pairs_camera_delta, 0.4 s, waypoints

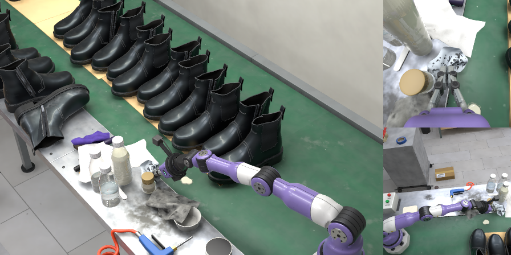R -113 141 1970, -55 26 80, 61 -53 59, 1. Camera 1402, -4 -76 -65

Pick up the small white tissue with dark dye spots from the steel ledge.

position x=+24 y=-4 z=-2 rotation rx=-4.6 ry=+5.2 rz=-3.1 grip=-1
